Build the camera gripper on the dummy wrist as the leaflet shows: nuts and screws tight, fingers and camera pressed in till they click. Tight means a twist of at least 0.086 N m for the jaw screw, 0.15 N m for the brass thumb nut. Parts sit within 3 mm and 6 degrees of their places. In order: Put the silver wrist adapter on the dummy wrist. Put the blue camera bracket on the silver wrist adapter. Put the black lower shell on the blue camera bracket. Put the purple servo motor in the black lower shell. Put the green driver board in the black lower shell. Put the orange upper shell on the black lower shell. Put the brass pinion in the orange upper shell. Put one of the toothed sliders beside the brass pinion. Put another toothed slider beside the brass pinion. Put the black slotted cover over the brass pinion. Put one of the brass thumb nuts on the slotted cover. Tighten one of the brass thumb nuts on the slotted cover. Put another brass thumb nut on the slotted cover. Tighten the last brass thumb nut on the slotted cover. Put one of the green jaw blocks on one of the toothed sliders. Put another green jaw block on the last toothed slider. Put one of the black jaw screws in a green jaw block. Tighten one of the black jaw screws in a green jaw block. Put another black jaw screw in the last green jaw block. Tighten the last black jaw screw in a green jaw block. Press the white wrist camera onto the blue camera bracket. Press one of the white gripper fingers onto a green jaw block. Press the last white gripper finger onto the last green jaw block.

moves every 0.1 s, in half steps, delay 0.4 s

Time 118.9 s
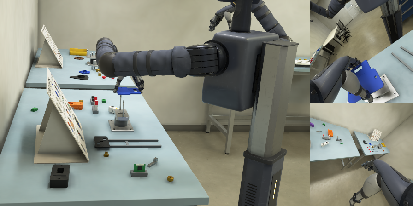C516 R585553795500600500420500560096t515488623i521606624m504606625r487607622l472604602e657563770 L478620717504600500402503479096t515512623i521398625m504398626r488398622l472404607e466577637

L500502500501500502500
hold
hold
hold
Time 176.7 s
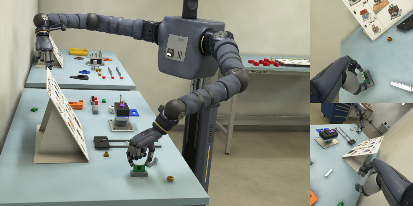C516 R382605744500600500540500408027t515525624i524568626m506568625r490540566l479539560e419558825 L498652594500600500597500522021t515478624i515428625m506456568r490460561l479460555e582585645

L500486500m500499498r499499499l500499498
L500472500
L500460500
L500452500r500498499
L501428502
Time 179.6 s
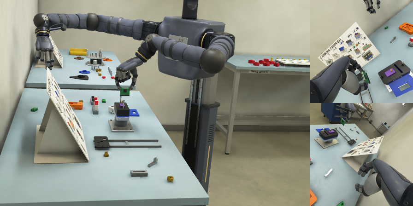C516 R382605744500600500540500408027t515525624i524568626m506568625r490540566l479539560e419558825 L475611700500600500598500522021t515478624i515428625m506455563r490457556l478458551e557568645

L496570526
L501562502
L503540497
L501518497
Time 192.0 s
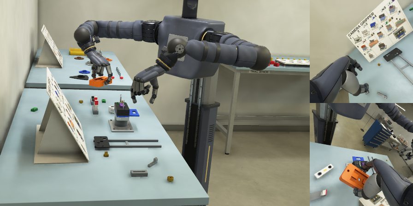C516 R447616738500600501593501462051t515513624i523578625m506578625r490543556l478542551e419567825 L497605625500600500598500522029t515483624i515423625m506456574r490460566l479461559e599562645

R558518447500462500500e519442396
R533528471498478501500e513440438
R511526489498492501500 Le498496501
R503520501
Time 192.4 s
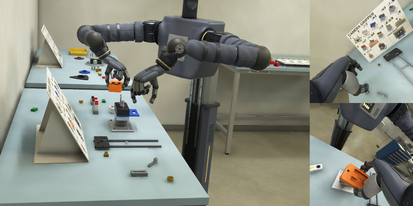C516 R466616720500600500600500507051t515513624i523578625m506578625r490543556l478542551e418571793 L497605625500600500598500522029t515483624i515423625m506456574r490460566l479461559e599562645

R497508503
hold
hold
hold
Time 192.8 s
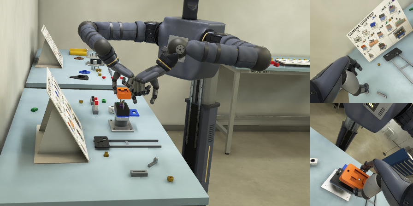C516 R473621715500600501598500521051t515513624i523578625m506578625r490543556l478542551e421565778 L497604625499600500598501522029t515483624i515423625m506456574r490460566l479461559e599563645

hold
hold
hold
hold
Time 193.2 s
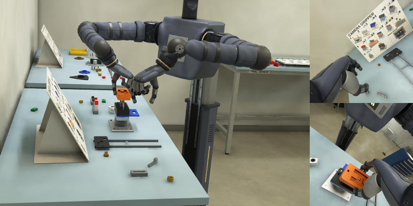C516 R473622715500600500598500521051t515513624i523578625m506578625r490543556l478542551e421565778 L497605625499600500598501522029t515483624i515423625m506456574r490460566l479461559e599562645

hold
hold
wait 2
R499500507
R498500516501498502500
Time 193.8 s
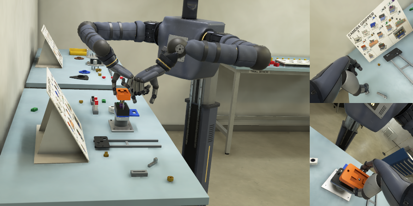C516 R473622715500600500598500521051t515513624i523578625m506578625r490543556l478542551e421565778 L497605625499600500598501522029t515483624i515423625m506456574r490460566l479461559e599562645

R500502520
R499502518503500501500
R500504511
R500504504
R500506500
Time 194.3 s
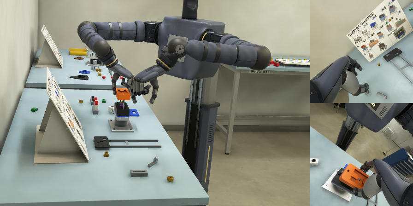C516 R472622716500600500598500521051t515513624i523578625m506578625r490543556l478542551e421565779 L497605625499600500598501522029t515483624i515423625m506456574r490460566l479461559e599562645

R500506500
R500506500
R500504500
R500502500
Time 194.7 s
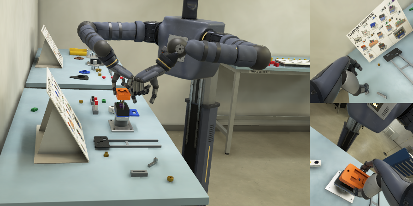C516 R472623719499600502598500521051t515513624i523578625m506578625r490543556l478542551e420565781 L497605625499600500598501522029t515483624i515423625m506456574r490460566l479461559e599562645

hold
hold
hold
hold
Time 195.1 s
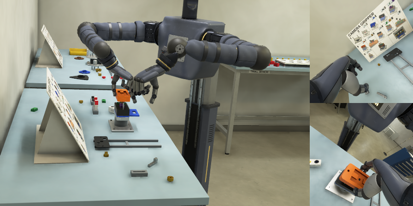C516 R472625719499600502598500521051t515513624i523578625m506578625r490543556l478542551e420566781 L497605625499600500598501522029t515483624i515423625m506456574r490460566l479461559e599562645

R501514502
R503528501
R501530502
R500524500
R500518500
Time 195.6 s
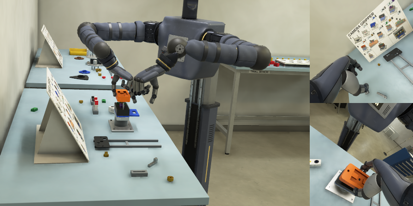C516 R472625719499600502598500521051t515513624i523578625m506578625r490543556l478542551e420566781 L497605625499600500598501522029t515483624i515423625m506456574r490460566l479461559e599562645

R500512500
R501506502
hold
hold
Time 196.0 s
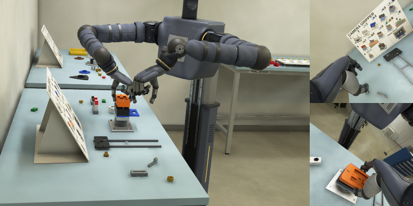C516 R472631719499600502598500521051t515513624i523578625m506578625r490543556l478542551e420570781 L497605625499600500598501522029t515483624i515423625m506456574r490460566l479461559e599562645

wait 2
R501500502
R501496502
Rt500522497i500490499m499490498l500500499
hold
R500502500
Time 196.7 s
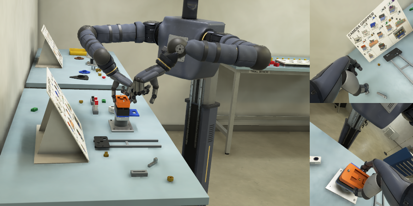C516 R472632719499600501598500521051t515513624i523578625m506578625r490543556l478542551e421570781 L497605625499600500598501522029t515483624i515423625m506456574r490460566l479461559e599562645

R500506500
hold
hold
hold
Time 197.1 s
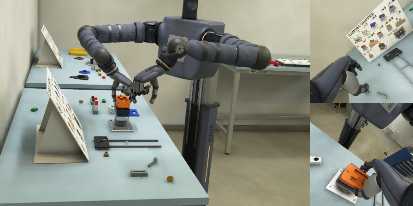C516 R472631719499600502598500521051t514513624i524578626m506578625r490543556l478542551e421570781 L497605625500600500598500522029t515483624i515423625m506456574r490460566l479461559e599562645

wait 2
R500500500
R498496501
hold
R498500501
R500504500
R500506500
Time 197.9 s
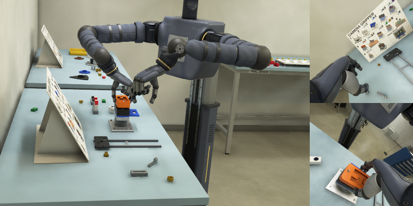C516 R472631719499600502598500521051t514513624i524578626m506578625r490543556l478542551e421570781 L497605625499600500598501522029t515483624i515423625m506456574r490460566l479461559e599562645

hold
hold
hold
hold
hold
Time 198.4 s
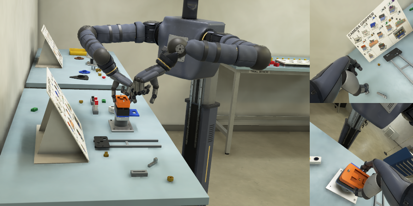C516 R472632719499600501598500521051t514513624i524578626m506579625r490543556l478542551e421571781 L497604625499600500598501522029t515483624i515423625m506456574r490460566l479461559e599562645

R500500500
R502498499
R502498499
Re500490496
R502502499
R502506499
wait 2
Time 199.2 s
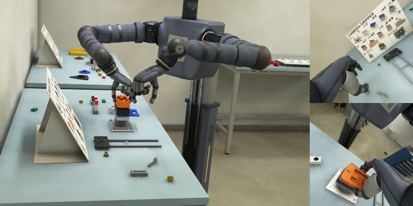C516 R472631719499600502598500521051t514513624i524578626m506579625r490543556l478542551e421570781 L497605625500600500598500522029t515483624i515423625m506456574r490460566l479461559e599562645

hold
hold
hold
R501498502
R501494502
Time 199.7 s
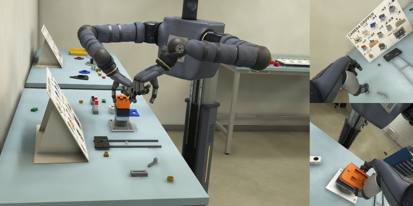C516 R472632719499600502598500521051t514513624i524578626m506578625r490543556l478542551e421570780 L497604625499600500598501522029t515483624i515423625m506456574r490460566l479461559e599562645

R501496502
R501498502t502522496
R501502502
R501506502
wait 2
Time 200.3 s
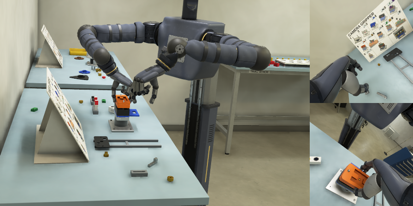C516 R472631719499600502598500521051t514513624i524578626m506578625r490543556l478542551e420569780 L497605625500600500598500522029t515483624i515423625m506456574r490460566l479461559e599562645

hold
hold
hold
R501496502
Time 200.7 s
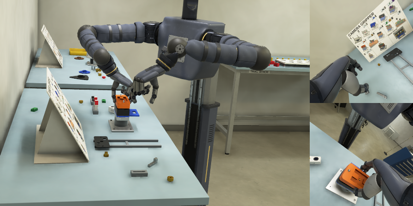C516 R472632719499600502598500521051t514513624i524578626m506578625r490543556l478542551e420570781 L497605625499600500598501522029t515483624i515423625m506456574r490460566l479461559e599562645

R501490502
R500488500
R500484500
R500484500
R500484500
R500486500
R500486500
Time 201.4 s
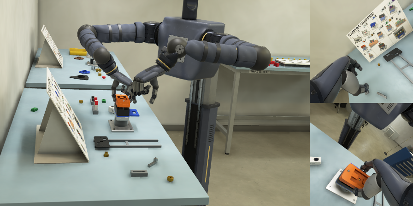C516 R472631719499600502598500521051t514513624i524578626m506578625r490543556l478542551e420569781 L497605625500600500598500522029t515483624i515423625m506456574r490460566l479461559e599562645

R500486500
R500484500
R500484500
R500486500
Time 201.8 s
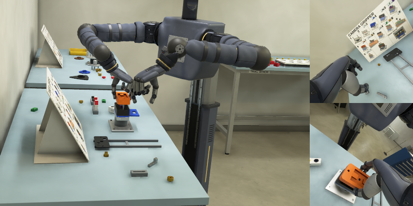C516 R472627719499600502598500521051t515513624i524578626m506578625r490543556l478542551e420568781 L497605625499600500598501522029t515483624i515423625m506456574r490460566l479461559e599562645

R501488497
R501490493
R503492486
R505494481
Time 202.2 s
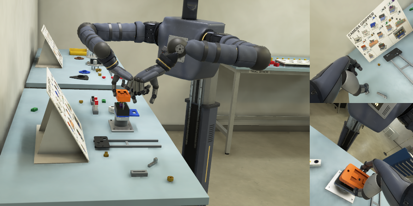C516 R472624719499600502598500521051t515513624i524578626m506578625r490543556l478542551e420567781 L497605625499600500598501522029t515483624i515423625m506456574r490460566l479461559e599562645

hold
R502498495
hold
hold
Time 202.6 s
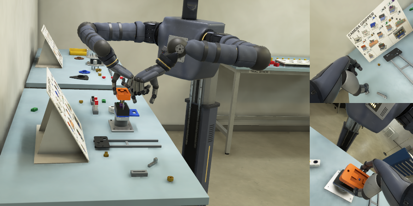C516 R472622717499600502598500521051t515513624i524578626m506578625r490543556l478542551e421566779 L497605625499600500598501522029t515483624i515423625m506456574r490460566l479461559e599562645

hold
hold
hold
hold
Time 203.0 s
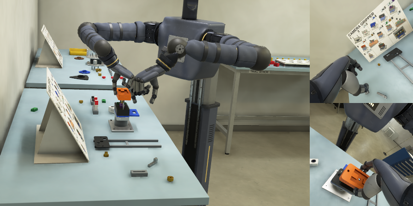C516 R473622715499600502598500521051t515513624i524578626m506578625r490543556l478542551e421566778 L497605625499600500598501522029t515483624i515423625m506456574r490460566l479461559e599562645

hold
R499500507e498492505
R497502514
R497502519
R497504519
R498504512
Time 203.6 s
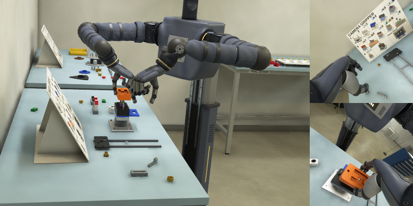C516 R473622715499600502598500521051t515513624i524578626m506578625r490543556l478542551e421566778 L497605625499600500598501522029t515483624i515423625m506456574r490460566l479461559e599562645

R499506503i498489498m501490498
R500506500
R500506500
R500506500
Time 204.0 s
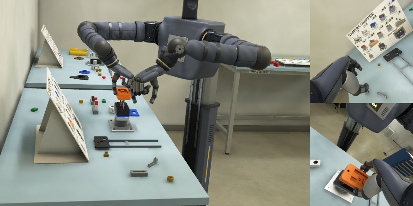C516 R472623719499600501598500521051t515513624i524578626m506578625r490543556l478542551e420565781 L497605625499600500598501522029t515483624i515423625m506456574r490460566l479461559e599562645

R500504500
R500502500
hold
hold
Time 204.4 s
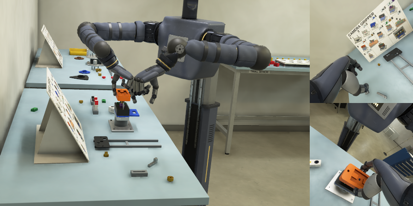C516 R472624719499600502598500521051t514513624i523578625m507579626r490543556l478542551e420566781 L497605625499600500598501522029t515483624i515423625m506456574r490460566l479461559e599562645

hold
hold
R501514502
R501526502
